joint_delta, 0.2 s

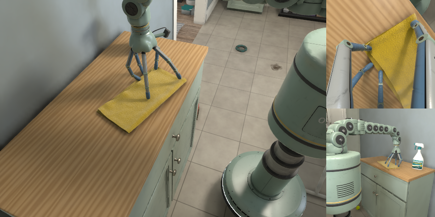R joints 75 29 5 1 -3 30 -75, 86 -630 923, -5 2 -100, 98 -19 -6, 132, tips 0 -52 190, 120 -39 178, 74 102 179, -22 30 191, -30 -10 191. Torso joints 233. Camera 703 -298 1484, -62 -27 -74, -38 93 -3

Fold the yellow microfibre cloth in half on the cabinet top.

R501502499497500503500501t500500500i500500500m499500500r500501501
